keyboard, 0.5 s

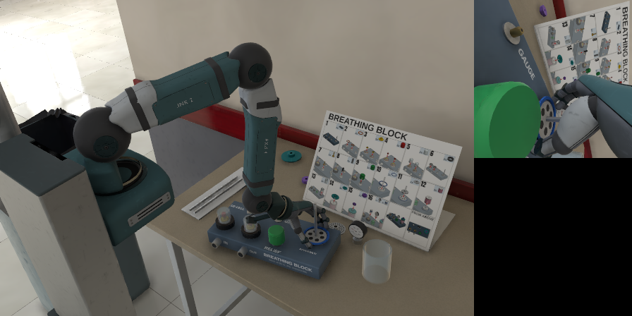R 113 930 1007, 46 85 -27, 58 -5 81, 70, tips 15 5 124, 21 91 125, 4 88 125. Base. Camera 996, -6 54 84, 99 12 0

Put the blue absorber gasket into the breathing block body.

> f1 z14 thumb -1 -11 0 index 0 11 0 middle 0 9 0
